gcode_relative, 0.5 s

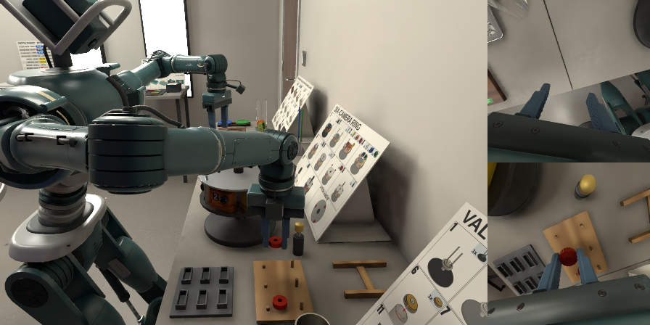R 491 -199 94, 0 0 -100, 98 -21 0, 27. L 349 330 197, 0 0 -100, -51 -86 0, 62. Base. Camera 424 -774 505, 1 93 -37, 100 -2 -2

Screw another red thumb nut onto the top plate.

T1 G91 G1 X1.8 Y52.2 Z55.9 A-0.1 B-0.2 C53.1 S17.4
